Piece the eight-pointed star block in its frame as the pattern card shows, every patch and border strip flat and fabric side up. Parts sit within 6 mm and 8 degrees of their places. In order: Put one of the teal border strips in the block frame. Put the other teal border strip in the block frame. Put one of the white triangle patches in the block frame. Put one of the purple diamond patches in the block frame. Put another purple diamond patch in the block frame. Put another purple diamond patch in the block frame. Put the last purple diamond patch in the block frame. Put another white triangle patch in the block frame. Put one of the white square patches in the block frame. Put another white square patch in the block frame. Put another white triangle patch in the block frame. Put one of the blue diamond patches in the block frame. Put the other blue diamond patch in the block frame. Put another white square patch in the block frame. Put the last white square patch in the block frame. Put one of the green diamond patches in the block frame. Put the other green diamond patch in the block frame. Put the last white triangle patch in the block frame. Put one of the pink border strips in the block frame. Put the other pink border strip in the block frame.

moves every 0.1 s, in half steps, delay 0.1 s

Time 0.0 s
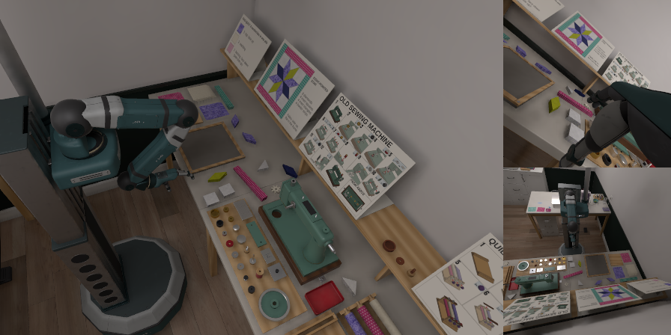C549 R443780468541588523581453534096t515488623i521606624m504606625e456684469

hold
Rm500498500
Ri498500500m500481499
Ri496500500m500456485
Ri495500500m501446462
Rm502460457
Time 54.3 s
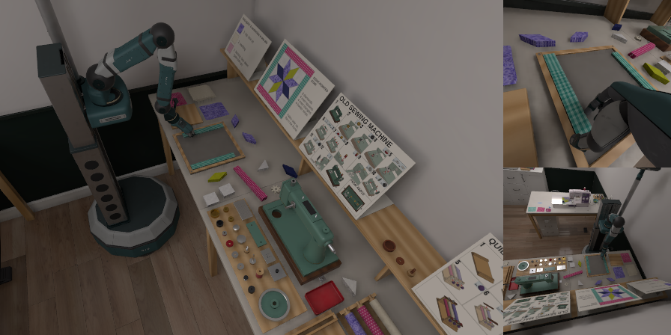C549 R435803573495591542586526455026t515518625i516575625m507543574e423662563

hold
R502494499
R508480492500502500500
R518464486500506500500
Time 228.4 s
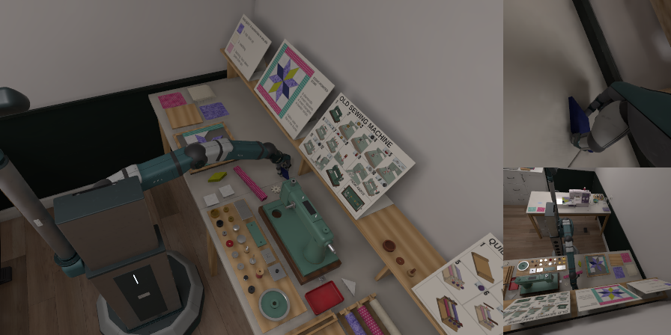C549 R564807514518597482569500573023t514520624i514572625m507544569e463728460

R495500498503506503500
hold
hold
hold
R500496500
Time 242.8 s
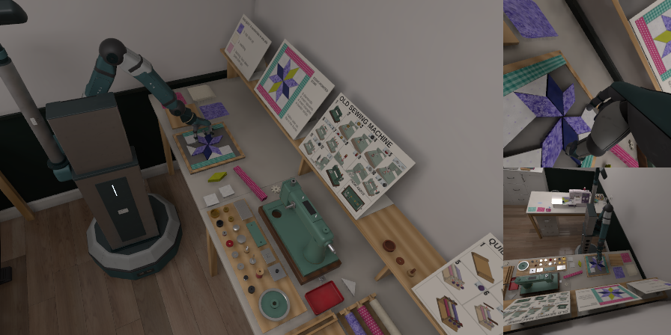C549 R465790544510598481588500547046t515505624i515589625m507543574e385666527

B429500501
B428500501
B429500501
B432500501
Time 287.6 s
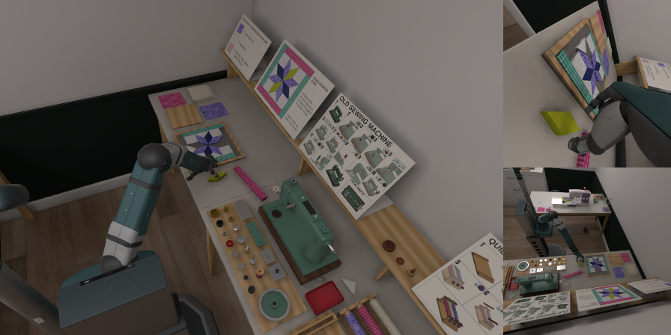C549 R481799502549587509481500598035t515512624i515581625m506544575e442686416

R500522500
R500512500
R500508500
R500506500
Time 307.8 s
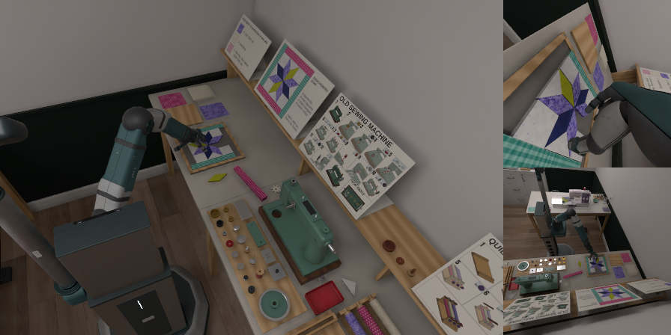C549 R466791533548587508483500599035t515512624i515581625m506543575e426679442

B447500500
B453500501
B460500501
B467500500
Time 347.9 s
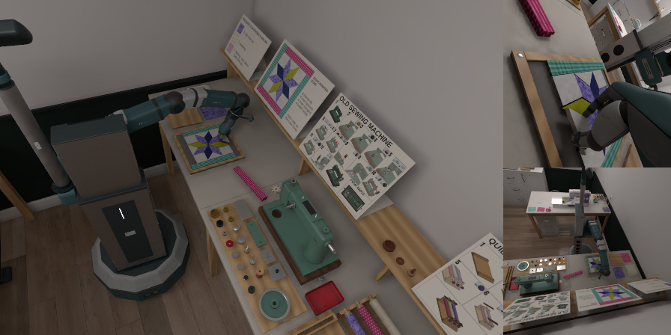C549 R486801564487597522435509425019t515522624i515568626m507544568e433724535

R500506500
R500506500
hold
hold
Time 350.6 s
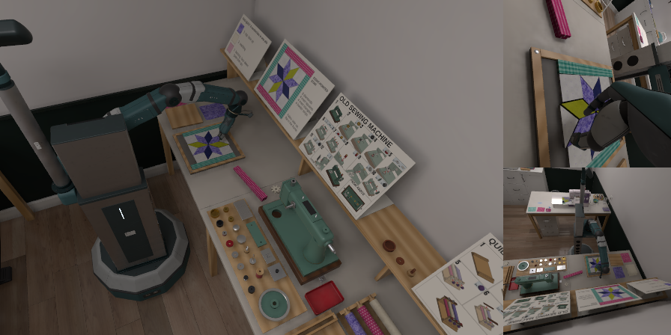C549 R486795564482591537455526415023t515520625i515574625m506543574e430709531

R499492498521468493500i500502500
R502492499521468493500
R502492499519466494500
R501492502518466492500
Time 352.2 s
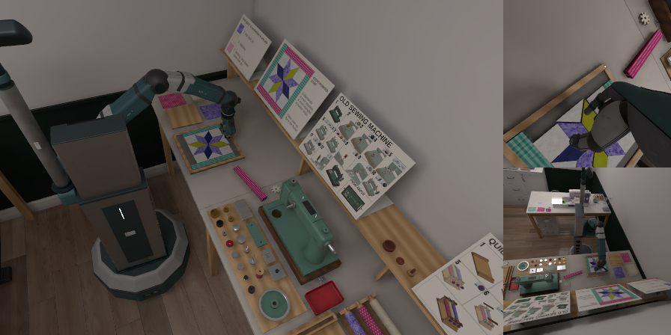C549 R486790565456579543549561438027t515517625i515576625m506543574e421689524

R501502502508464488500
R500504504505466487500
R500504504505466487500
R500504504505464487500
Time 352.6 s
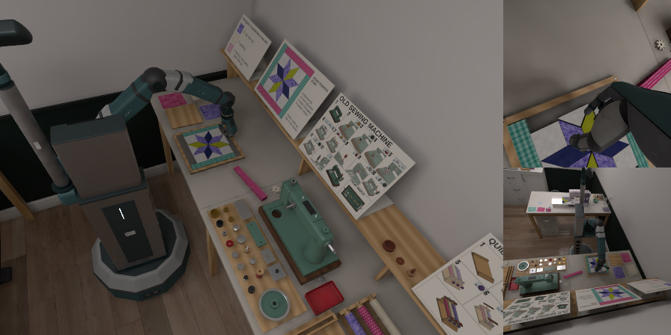C549 R486791566453581535568558456027t515517625i515576625m506543574e419687523

R500504504502464486500
R499506503502464486500
R499506503502464486500
R499506503502464484500
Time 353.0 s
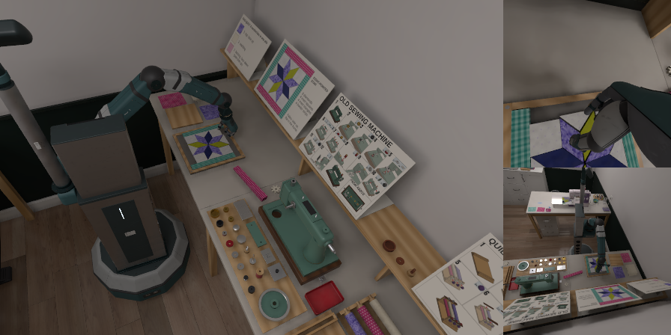C549 R486792566453585524583552478027t515517625i515576625m506543574e418686523

R497506503500466485500
R497506503500466485500
R498506505500466485500
R498506505499464483500
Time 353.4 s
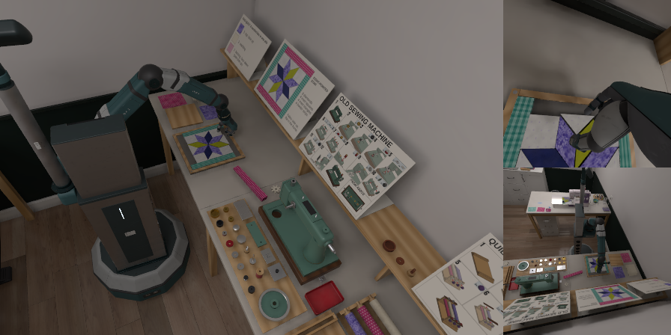C549 R486794566458590513591542500027t515517625i515576625m506543574e416684523

R495508504497464484500
R495508504497466484500
R495510504497466484500
R495512504496466482500
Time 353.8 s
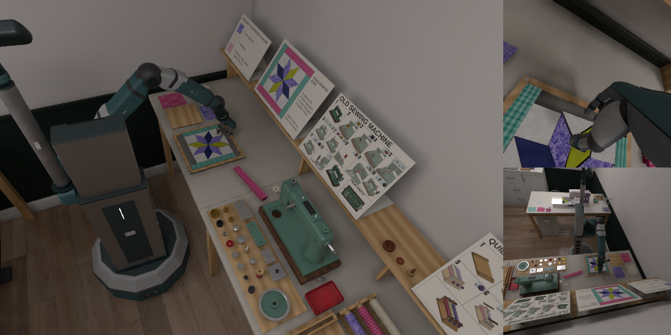C549 R485796567468595502592531523027t515517625i515576625m506543574e415683523

R495516504495468483500
R497524503496476486500
R499532503497484493500
R498530501498492496500
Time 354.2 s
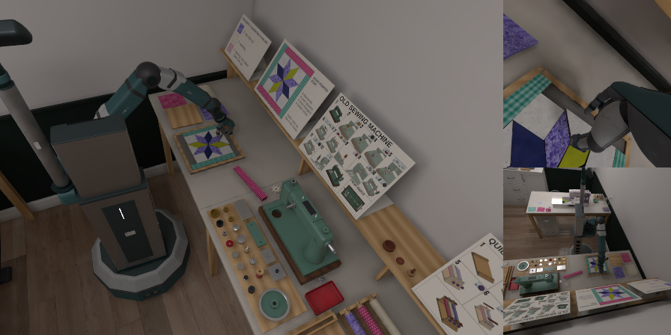C549 R485800567478597494588522541027t515517625i515576625m506543574e415684524

R500520500
R499510498
hold
hold
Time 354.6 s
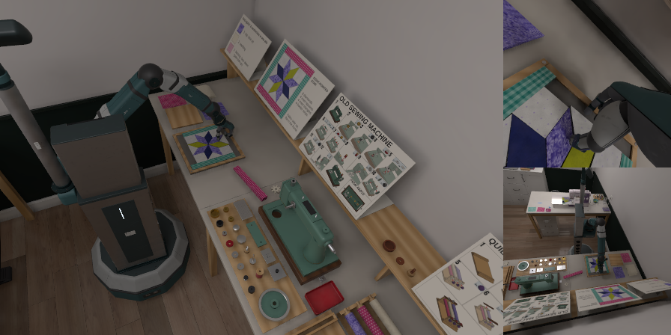C549 R485804567479598492588522543027t515517625i515576625m506543574e416685525

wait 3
R497500497
R496500495
R496500495
R496500495
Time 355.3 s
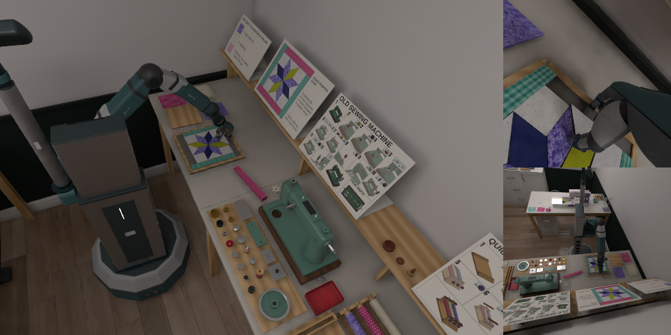C549 R485804566479598492588522543027t515517625i515576625m506543574e416685525

R496500495
R496498495
R498498495
R498500495
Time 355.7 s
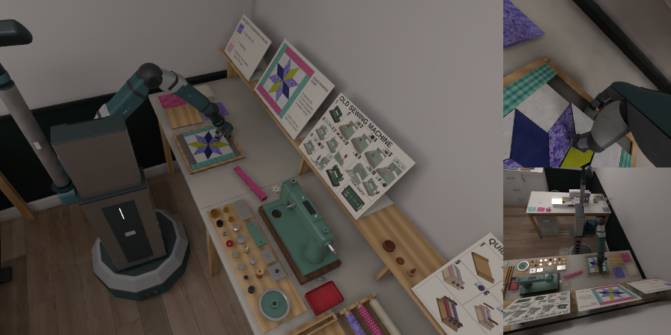C549 R484804565480598492588522543027t515517625i515576625m506543574e415684524

R498500495500500500500
hold
hold
hold
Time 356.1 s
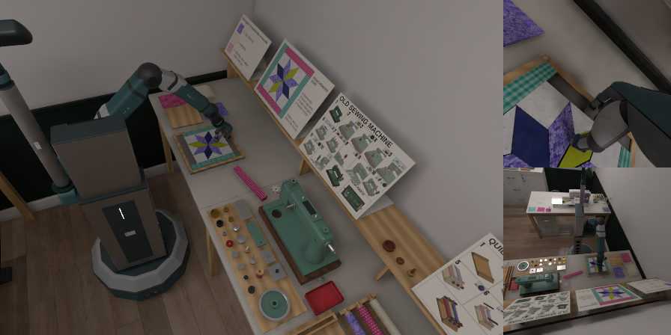C549 R483804565480598492588522543027t515517625i515576625m506543574e415683524

R501500497
R503498492
R505498487499500498500
R506498484497498499500
R508500483
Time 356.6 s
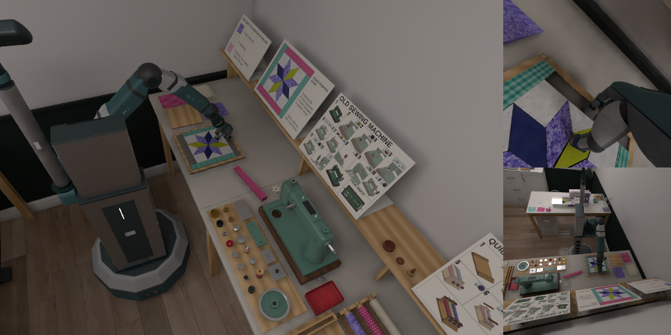C549 R484803563480598492588521543027t515517625i515576625m506543574e415683523

R507502482
R509502481499500498500
R509500481
R509500481497500499500
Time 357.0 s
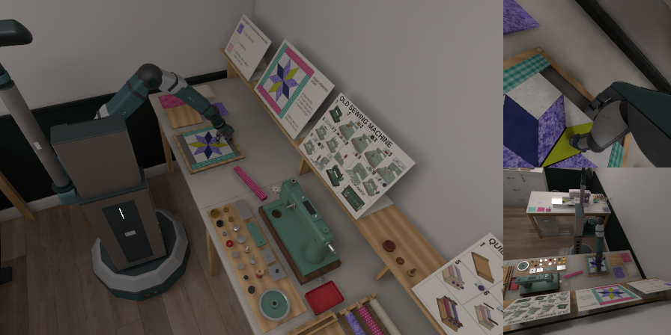C549 R486804559481598490588521543027t515517625i515576625m506543574e416683521

R509500481
R509500481
R509500481497500499500
R509500481
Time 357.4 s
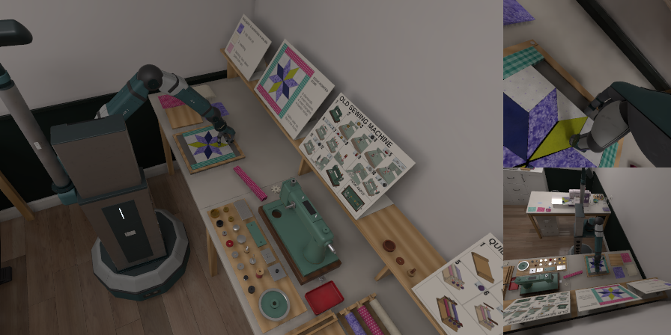C549 R488804555481598489588522542027t515517625i515576625m506543574e417683520

R509500481
R509500481497498499500
R509500481
R509498481
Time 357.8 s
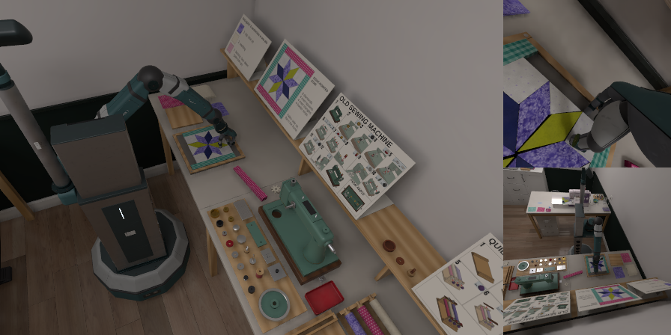C549 R490804551482598487588522543027t515517625i515576625m506543574e418683518

R510498483499500498500
R510498483
R507500482497500499500
R507500482
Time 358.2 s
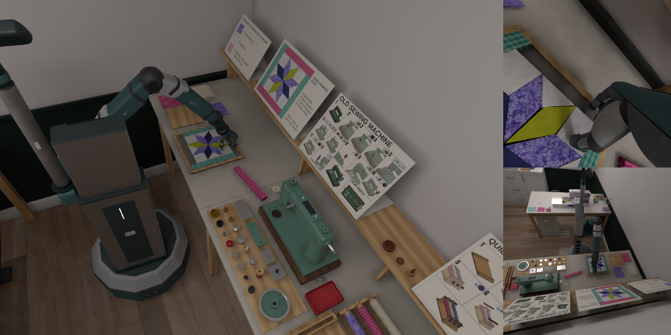C549 R491803548483598487588521543027t515517625i515576625m506543574e418683517

R508502483
R506502489
R503500492
hold
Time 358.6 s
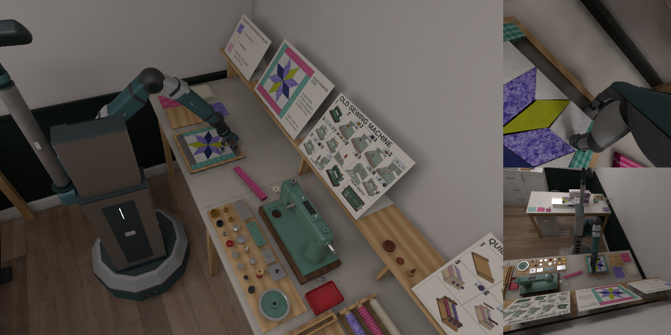C549 R493804545483597486588522542027t515517625i515576625m506543574e419684516

hold
hold
R502486499
R503470503500498500500
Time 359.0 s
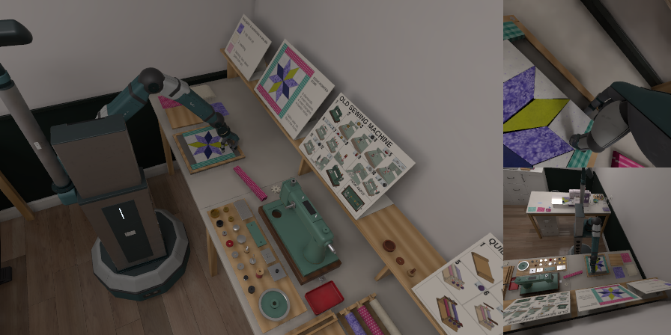C549 R493803544483597486588522542027t515517625i515576625m506543574e419683515

R503456512500496496500
R502452523502492490500
R496458535502488486500
R493470543505484481500
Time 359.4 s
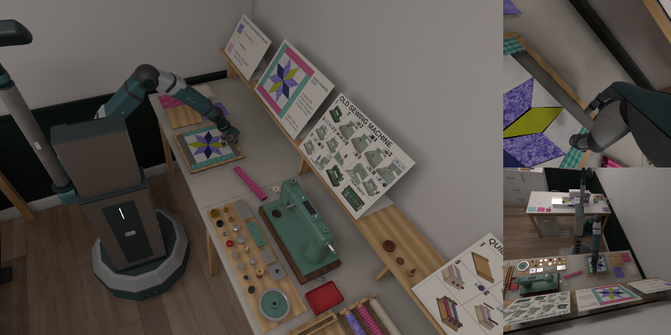C549 R493794549490598486587516547027t515517625i515576625m506543574e414679515

R493482543504484479500
R494486542504484479500
R496490535503488483500
R496492526502492490500
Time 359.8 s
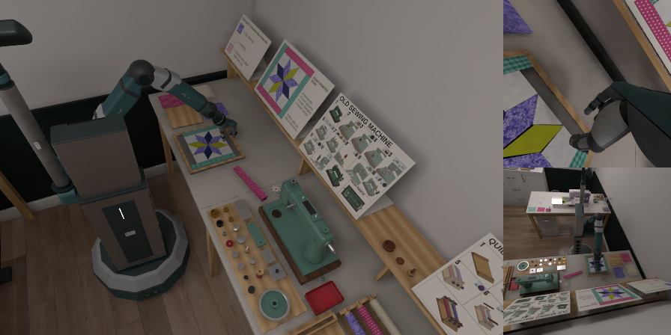C549 R493790557506599488582502557027t515517625i515576625m506543574e410676517

R499494513502496495500
hold
hold
hold
B497500500
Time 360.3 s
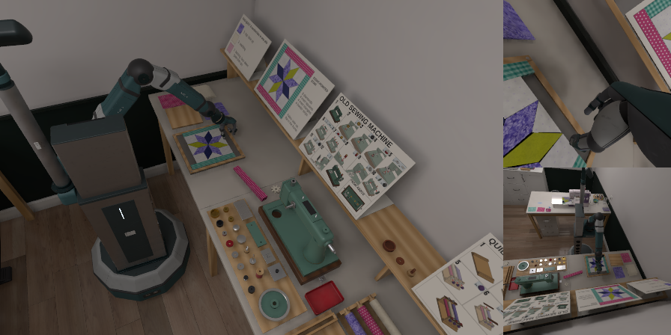C549 R493790558508599489581500558027t515517625i515576625m506543574e410676518

B489500500
B477500501
B465500503
B454500504
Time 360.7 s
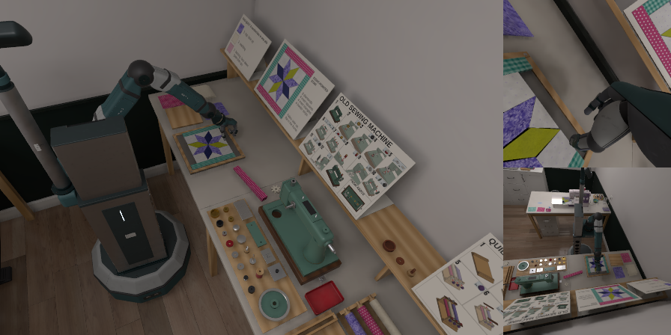C549 R495790553508599489581500558027t515517625i515576625m506543574e413676510

B445500505
B438500505
B434500506
B432500506
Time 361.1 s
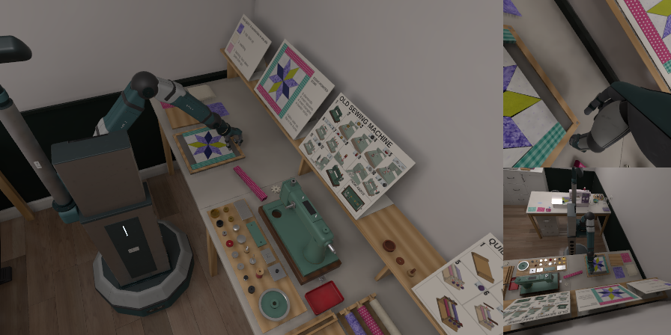C549 R503790533508599489581500559027t515517625i515576625m506543574e422676488

B432499506
B436499505
B441500504
B448500502
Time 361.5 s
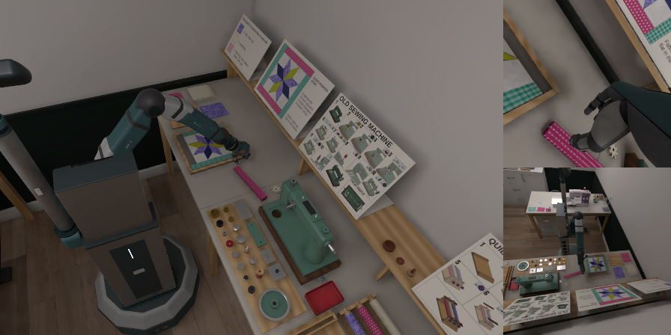C549 R513790510508599489580500561027t515517625i515576625m506543574e432676464

B457500503
B469500503
B481500502
hold
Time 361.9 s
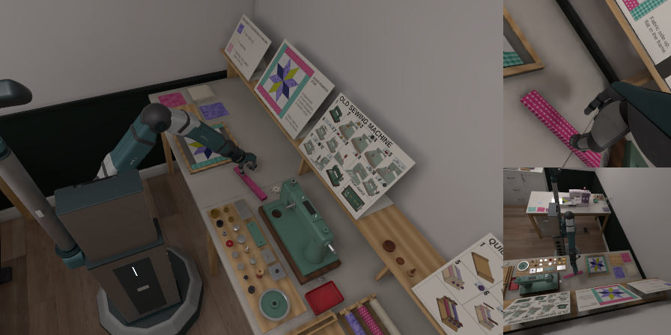C549 R519790496508599489579500561027t515517625i515576625m506543574e437676451

hold
hold
hold
hold
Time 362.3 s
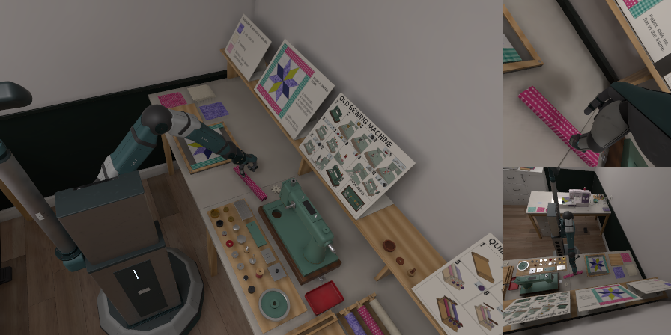C549 R519790495509599489579500561027t515517625i515576625m506543574e437676451

hold
R502508499
R504518498
R506532499
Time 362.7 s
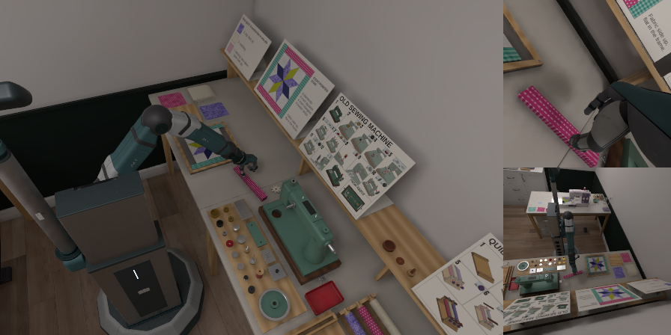C549 R519791495509599489579500561027t515517625i515576625m506543574e438677451

R509540500499498498500
R510544502
R507540501
R504532500500500500500
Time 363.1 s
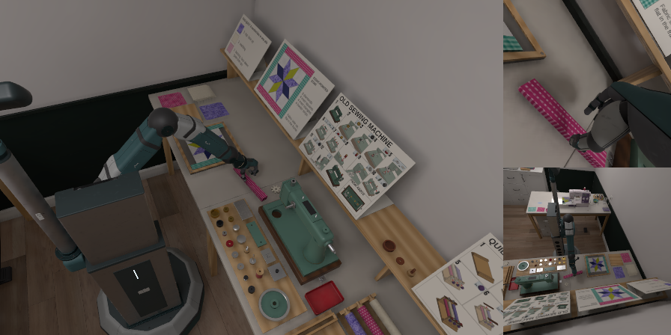C549 R521799495509599489579500562027t515517625i515576625m506543574e443682454

R502522499
R500512500
R500506500
R500506500
